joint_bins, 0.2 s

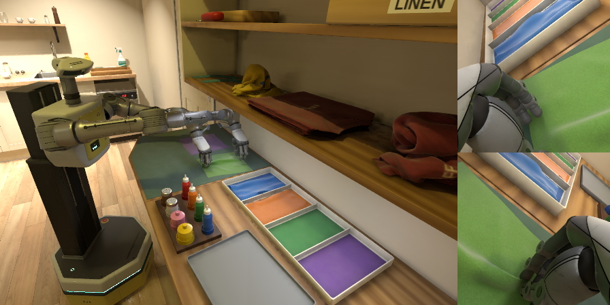R joints 100 14 -93 62 -103 97 -55, 654 53 26, 0 0 -100, 54 -84 0, 0, tips 18 45 133, 26 60 135, 7 58 134, -11 47 60. L joints 68 29 -37 58 75 -72 -27, 831 144 31, 0 0 -100, -55 84 0, 41, tips 14 -22 134, 26 -79 135, 7 -80 135, -11 -44 71. Torso joints 580. Base. Camera 796 -1111 699, -2 89 -46, 100 3 2

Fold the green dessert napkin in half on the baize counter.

128 128 128 128 128 128 128 0 128 128 128 128 128 128 128 128 128 128 128 128 130 126 128 123 129 128 124 101 128 128 128 128 128 128 128 128 128 128 128 128 128 128 128 128
